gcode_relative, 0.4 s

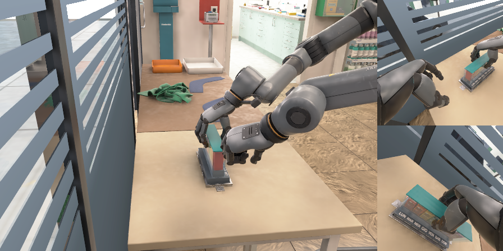R 690 -8 101, 1 1 -100, 99 11 1, 34, tips 17 19 124, 26 70 125, 6 70 124, -15 70 121. L 652 223 174, -9 -42 -90, -98 20 1, 28, tips 17 -16 123, 26 -77 125, 6 -44 75, -13 -40 66. Base. Camera 807 884 552, -4 -91 -40, -100 4 1

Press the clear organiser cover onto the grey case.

T1 G91 G1 X-1.0 Y0.6 Z-6.5 A0.0 B0.0 C0.0 S19.1
T2 G91 G1 X0.0 Y0.0 Z0.0 A0.0 B0.0 C0.0 S27.8
